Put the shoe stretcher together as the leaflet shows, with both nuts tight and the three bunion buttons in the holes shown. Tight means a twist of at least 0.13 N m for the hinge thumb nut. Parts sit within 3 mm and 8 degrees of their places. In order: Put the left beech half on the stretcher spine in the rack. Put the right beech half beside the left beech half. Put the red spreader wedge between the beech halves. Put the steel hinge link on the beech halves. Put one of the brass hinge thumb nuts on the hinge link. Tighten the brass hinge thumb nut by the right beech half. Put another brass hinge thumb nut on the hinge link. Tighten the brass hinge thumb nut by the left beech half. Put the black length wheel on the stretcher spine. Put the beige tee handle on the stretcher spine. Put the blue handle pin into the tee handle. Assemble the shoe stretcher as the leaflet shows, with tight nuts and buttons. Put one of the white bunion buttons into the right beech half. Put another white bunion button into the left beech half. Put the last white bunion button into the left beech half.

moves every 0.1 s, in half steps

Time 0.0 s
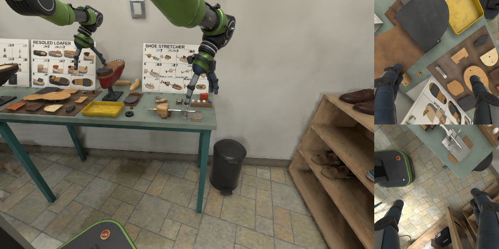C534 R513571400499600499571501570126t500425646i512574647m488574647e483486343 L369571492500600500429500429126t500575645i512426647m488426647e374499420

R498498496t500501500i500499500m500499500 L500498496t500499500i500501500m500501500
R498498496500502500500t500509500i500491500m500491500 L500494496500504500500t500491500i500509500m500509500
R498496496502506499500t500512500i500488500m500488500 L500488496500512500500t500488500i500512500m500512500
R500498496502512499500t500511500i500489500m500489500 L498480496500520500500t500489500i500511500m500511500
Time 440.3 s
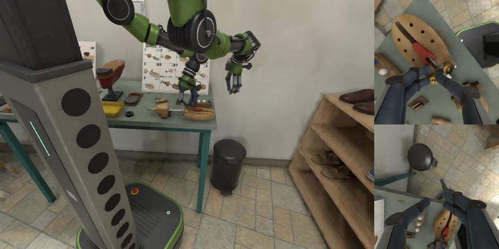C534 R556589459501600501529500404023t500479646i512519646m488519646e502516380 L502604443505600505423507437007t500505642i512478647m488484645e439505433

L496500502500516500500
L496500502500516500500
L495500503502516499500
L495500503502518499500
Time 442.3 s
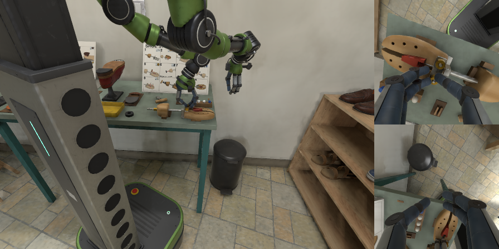C534 R556589459501600501529500404023t500479646i512519646m488519646e502516380 L500604443507600501402507481006t500504642i512478647m488484645e440504431

L498500505502506499500
L499500503502506499500
L499500503502506499500
L500500504501510497500
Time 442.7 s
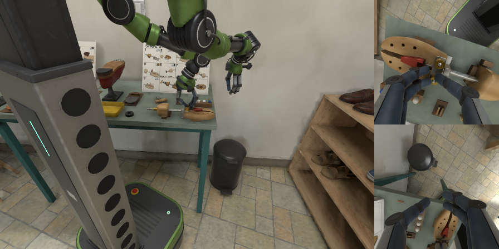C534 R556589459501600501529500404023t500479646i512519646m488519646e502516380 L500604443506600501401507485006t500504642i512478647m488484645e441504430

L498498505501514497500
L498498505501516497500
L498500505502516499500
L498500505502514499500
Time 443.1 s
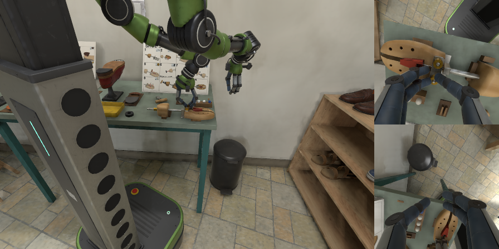C534 R556589459501600501529500404023t500479646i512519646m488519646e502516380 L500604444507600500400507494006t500504642i512478647m488484645e440505430

L500500504502510499500
L499500503500508500500
L499500503500506500500
L499500503502506499500
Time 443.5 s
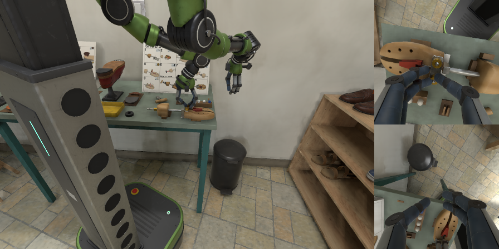C534 R556589459501600501529500404023t500479646i512519646m488519646e502516380 L500604444507600500400507498006t500504642i512478647m488485644e440505430

L499498503501506497500
L500498504501510497500
L500498504500514500500
L500498504500516500500
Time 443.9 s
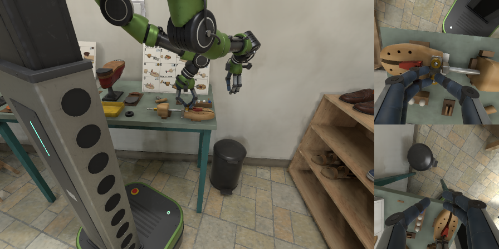C534 R556589459501600501529500404023t500479646i512519646m488519646e502516380 L500604444507600499400507505006t500504642i512478647m488485644e439505429

L500498504502516499500
L500498504501516497500
L500498504501518497500
L501498506502518499500
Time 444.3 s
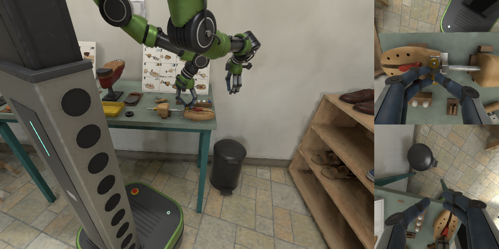C534 R556589459501600501529500404023t500479646i512519646m488519646e502516380 L500604444507600498401507515006t500505643i512478647m488486644e438506429

L501498506502518499500
L501500506502514499500
L500500504502510499500
L500500504502506499500
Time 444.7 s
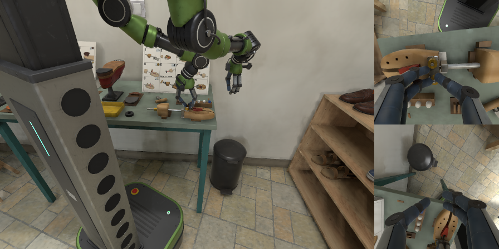C534 R556589458501600501529500404023t500479646i512519646m488519646e502516380 L500603444507600498403507523005t500505643i512478647m488486644e438506428

L501500506501506497500
L501500506499506498500
L501500506499506498500
hold
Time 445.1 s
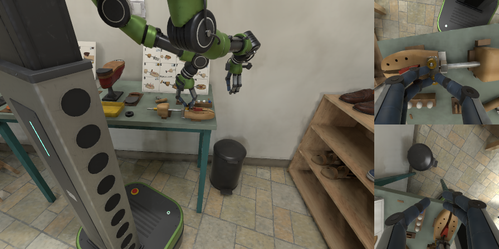C534 R556589459501600501529500404023t500479646i512519646m488519646e502516380 L500603444507600497404507526005t500504643i512478647m488486644e438506428

L500500504502502499500
hold
hold
Lt500493497m500508497
Lt500498499m500503499
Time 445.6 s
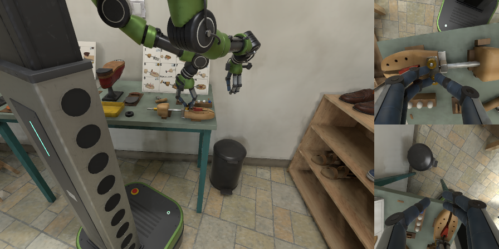C534 R556589459501600501529500404023t500479646i512519646m488519646e502516380 L500603444507600498404507526005t500504643i512478647m488486644e437506428

L501498506t500501500i500499500m500499500
Lt500502500i500497500m500498500
L500498504t500503500i500496500m500497500
L499498503502496499500t500504500i500495500m500496500
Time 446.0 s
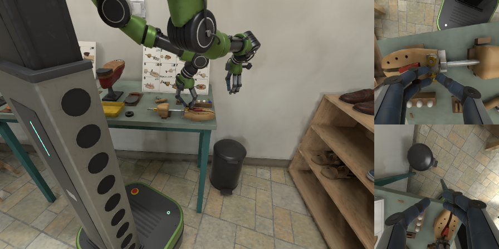C534 R556589459501600501529500404023t500479646i512519646m488519646e502516380 L500603445507600498404507526011t500508643i512475647m488483644e437506428

L500498500500478500500t500514501i500497500m500492502
L501498497500458500500t500517502i500501500m500494502
L501498497500444500500t500515502i500504500m500497502
L501498497500438500500t500506501i500505500m500500501
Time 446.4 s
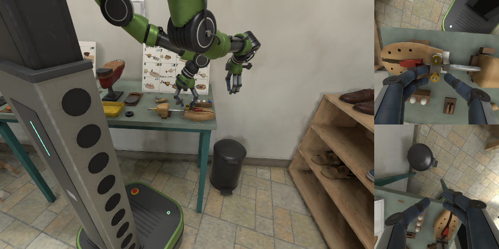C534 R556589459501600501529500404023t500479646i512519646m488519646e502516380 L500603445507600500400507501031t500524645i512475647m488477646e439505429

L499498498500438500500t500500501m500501501
L499500498499438498500
L500498500499438498500
L500498500500438500500
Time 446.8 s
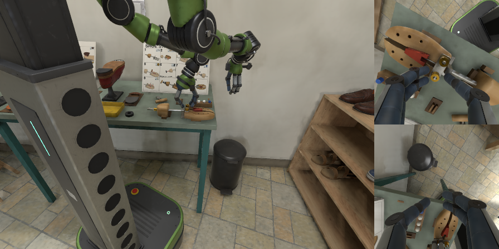C534 R556589459501600501529500404023t500479646i512519646m488519646e502516380 L501603445507600503407508463028t500523646i512478647m488478646e440505432

L501498497500438500500
L501498497500440500500
L499498498499458498500
hold
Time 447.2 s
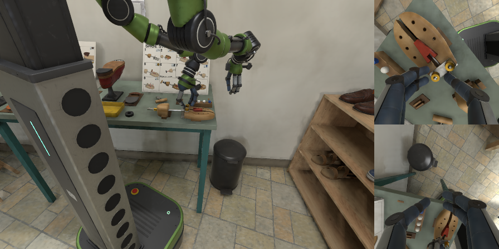C534 R556589459501600501529500404023t500479646i512519646m488519646e502516380 L502603444505600505424507436027t500523646i512478647m488478647e439505433

hold
hold
hold
L499500498
L498500496
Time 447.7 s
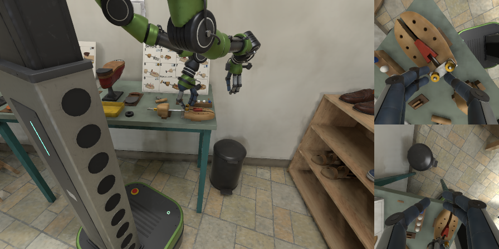C534 R556589459501600501529500404023t500479646i512519646m488519646e502516380 L502603444506600505424508435027t500523646i512478647m488478647e438505433

L497500495
hold
L497498497
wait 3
Lt500485498m500512498
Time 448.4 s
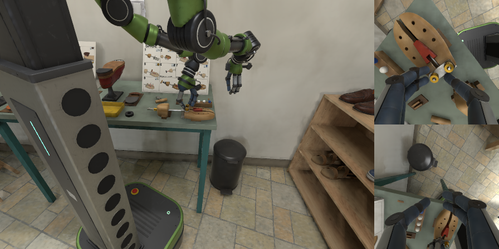C534 R556589459501600501529500404023t500479646i512519646m488519646e502516380 L501603444506600505424508435027t500523646i512478647m488478647e438505433

Lt500482495m500516494
Lt500482495m500516494
Lt500481493m500516494
L501500497500500500500t500482493m500515493
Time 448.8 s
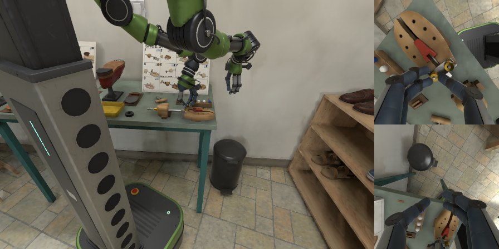C534 R556589459501600501529500404023t500479646i512519646m488519646e502516380 L501603444506600505424508435011t500510643i512478647m488486644e438506433

Lt500482492
Lm500517492
hold
Lt500485492
Lt500486493
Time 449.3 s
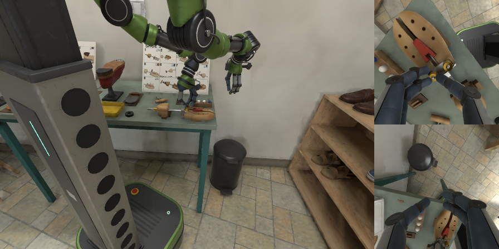C534 R556589459501600501529500404023t500479646i512519646m488519646e502516380 L501603444505600505424507435008t500506642i512478647m488485645e438506433

hold
hold
L503504501499506498500
L503504501499510498500
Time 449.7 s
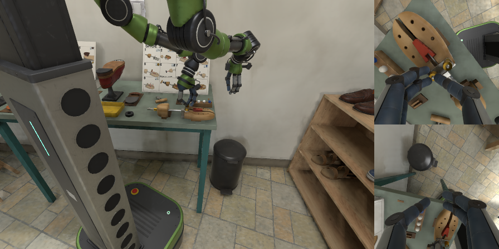C534 R556589459501600501529500404023t500479646i512519646m488519646e502516380 L501603444505600505423507436005t500504641i512478647m488484645e438505433

L503504501500514500500
L503504501502514499500
L503504501502514499500
L501504502499514498500
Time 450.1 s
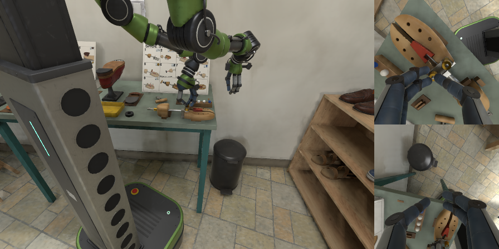C534 R556589459501600501529500404023t500479646i512519646m488519646e502516380 L501603444505600505418507443005t500504641i512478647m488485645e438505432

L501504502499516498500
L501504502499516498500
L503504501502516499500
L503504501502514499500
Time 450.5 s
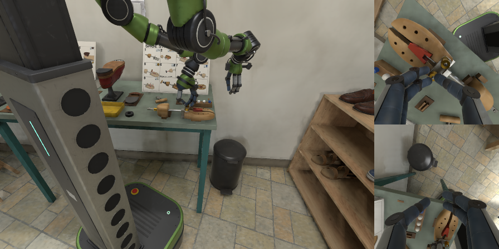C534 R556589459501600501529500404023t500479646i512519646m488519646e502516380 L501603444506600504414507450005t500504641i512478647m488485645e439505432

L503504501502512499500
L501504502499508498500
L501504502499506498500
L501504502499506498500
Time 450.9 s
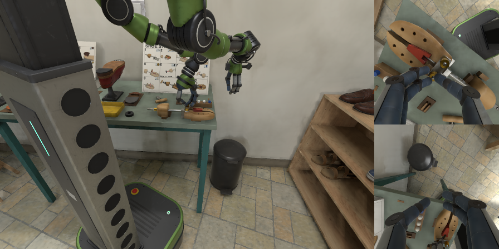C534 R556589459501600501529500404023t500479646i512519646m488519646e502516380 L500603444506600503411507454005t500504641i512478647m488485645e439505432

hold
L503504501502506499500
L503504501502506499500
L503504501499506498500
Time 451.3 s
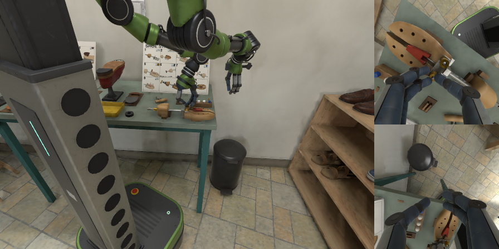C534 R556589459501600501529500404023t500479646i512519646m488519646e502516380 L500603444506600504410507457005t500504641i512478647m488485645e439505432

L503504501499506498500
L503504501499506498500
L503504501502506499500
L503504501502506499500
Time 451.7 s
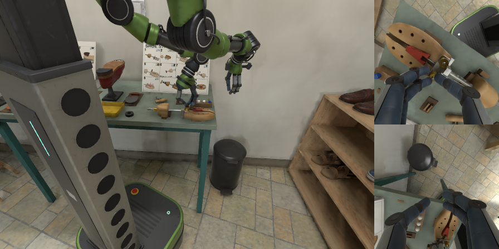C534 R556589459501600501529500404023t500479646i512519646m488519646e502516380 L500603444506600503409507459005t500504641i512478647m488485645e439505432

L503504501499506498500
L503504501499506498500
L503504501499506498500
L503504501501506497500
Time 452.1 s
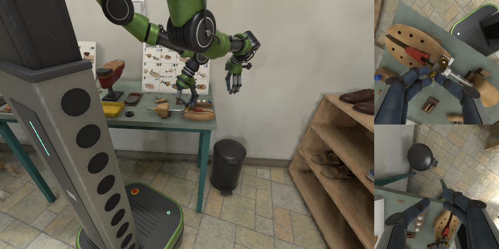C534 R556589459501600501529500404023t500479646i512519646m488519646e502516380 L500603444506600503408507462006t500504641i512478647m488485645e440505432

L503504501501506497500
L503504501499506498500
L503504501500508500500
hold
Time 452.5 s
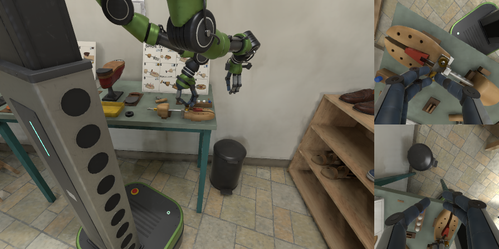C534 R556589459501600501529500404023t500479646i512519646m488519646e502516380 L500603444506600503407507465006t500504641i512478647m488485645e440505432

L502504499502506499500
L502506499501506497500
L502506499499506498500
L503506501499508498500
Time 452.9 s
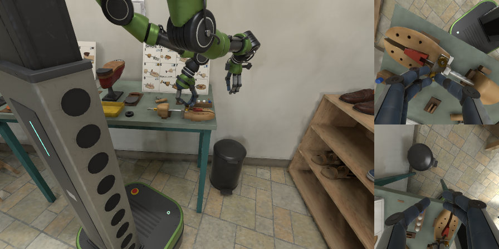C534 R556589459501600501529500404023t500479646i512519646m488519646e502516380 L500603444506600503406507467006t500504641i512478647m488485645e440505431

L501506502499510498500
L501504502499512498500
hold
hold
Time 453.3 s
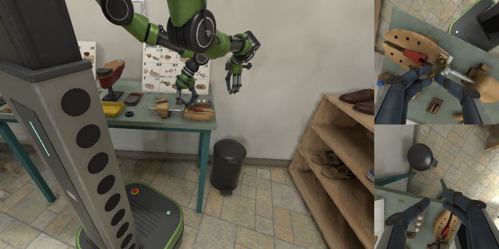C534 R556589459501600501529500404023t500479646i512519646m488519646e502516380 L500603444507600502404507472006t500504641i512478647m488485645e439505431

hold
L502506499502502499500
hold
hold
hold
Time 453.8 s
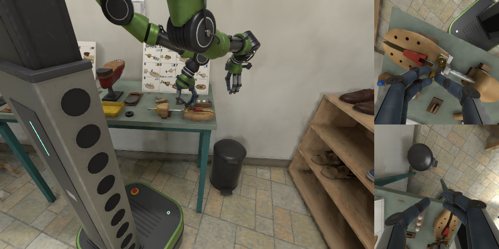C534 R556589459501600501529500404023t500479646i512519646m488519646e502516380 L500603444506600503404507473006t500504641i512478647m488485645e440505431

L503506501499506498500
L501506502499512498500
L501506502499514498500
L501504502499516498500
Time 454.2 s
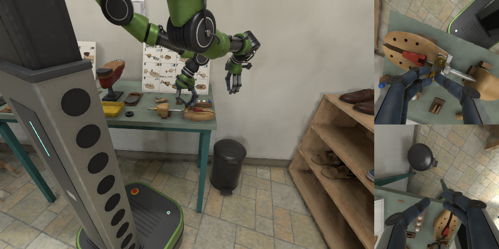C534 R556589459501600501529500404023t500479646i512519646m488519646e502516380 L500603444507600502403507478006t500504641i512478647m488485645e440505431

L501504502500516500500
L503504501500516500500
L503504501502516499500
L502504499501516497500
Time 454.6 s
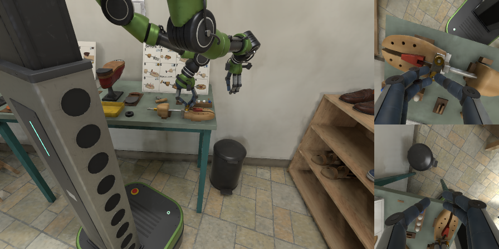C534 R556589459501600501529500404023t500479646i512519646m488519646e502516380 L500603444506600501401506487006t500504641i512478647m488485645e440505430

L502504499501516497500
L502504499499514498500
L502504499499514498500
L502504499499516498500
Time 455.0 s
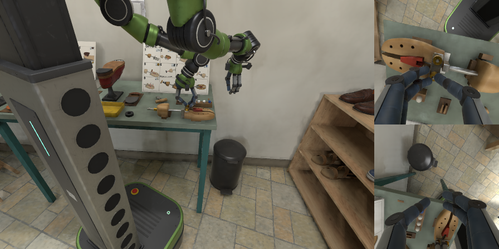C534 R556589459501600501529500404023t500479646i512519646m488519646e502516380 L500603444507600501400507495005t500504641i512478647m488485645e439505430

L500504500499516498500
L500506500500516500500
L502506499500516500500
L502506499500516500500
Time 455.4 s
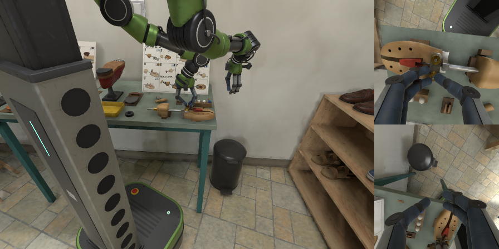C534 R556589459501600501529500404023t500479646i512519646m488519646e502516380 L500603444507600500400507504005t500504641i512478647m488485645e439505430

hold
hold
L501506497
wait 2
L501506497499508498500
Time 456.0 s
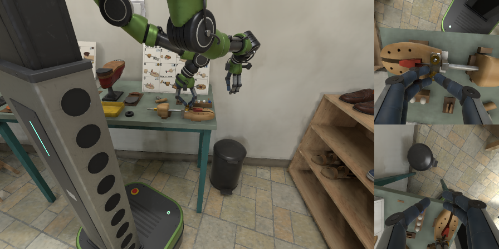C534 R556589459501600501529500404023t500479646i512519646m488519646e502516380 L500603444506600500400506507005t500504641i512478647m488485645e439505429

L499504498499512498500
L499506498499516498500
L501506497499516498500
L501506497499516498500
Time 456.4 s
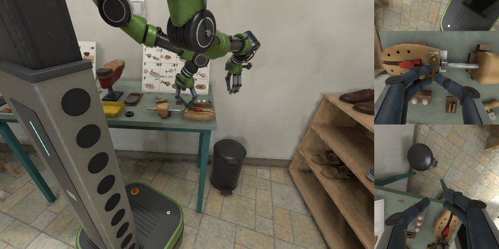C534 R556589459501600501529500404023t500479646i512519646m488519646e502516380 L500603445507600499401507514005t500504641i512478647m488485645e438506429

L501506497499516498500
L501506497500516500500
L501506497500514500500
L501506497500512500500
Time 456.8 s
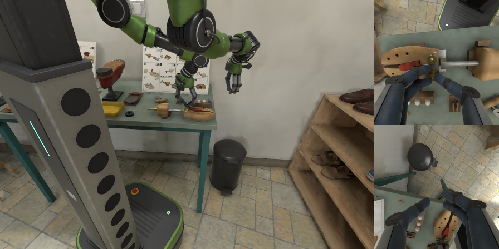C534 R556589459501600501529500404023t500479646i512519646m488519646e502516380 L500603445507600499403507522005t500504641i512478647m488485645e438506428

hold
L501506497499504498500
hold
hold
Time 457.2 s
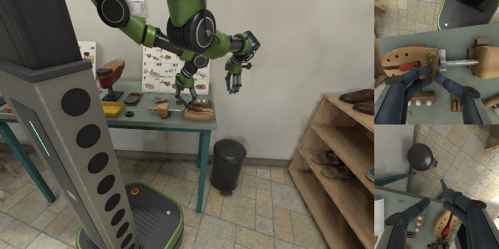C534 R556589459501600501529500404023t500479646i512519646m488519646e502516380 L499603445507600499403507524005t500504641i512478647m488485645e437506428

hold
L500504496t500495498m500509496
L498500496t500500501m500501500
Lt500502500i500498500m500498500
L497500497t500503500i500497500m500497500
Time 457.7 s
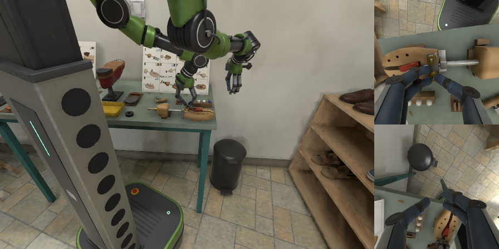C534 R556589459501600501529500404023t500479646i512519646m488519646e502516380 L500602445507600499403507525007t500505641i512478647m488484645e436507428

L497498499t500504500i500495500m500495500
L497496499t500515502i500492500m500491501
L497490499t500529504i500486500m500484501
L496482500i500490500m500487501
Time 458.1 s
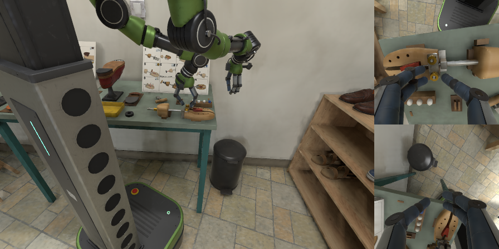C534 R556589459501600501529500404023t500479646i512519646m488519646e502516380 L500602444507600498403507525036t500523644i512468647m488473646e436507428

L494472501t500516502i500496500
L490462502i500501500
L483454501
L478450501
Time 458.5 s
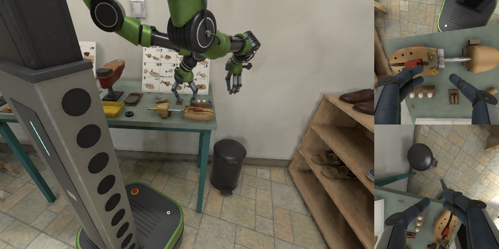C534 R556589459501600501529500404023t500479646i512519646m488519646e502516380 L498595445507600498403508525049t500533645i512466647m488468646e431510427

L480464500
hold
hold
hold
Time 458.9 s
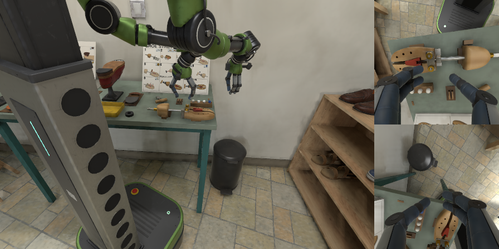C534 R556589459501600501529500404023t500479646i512519646m488519646e502516380 L496591445507600498403507525049t500533645i512466647m488468646e427511427

hold
hold
L496498500
L490498498501498497500t500502501m500498501
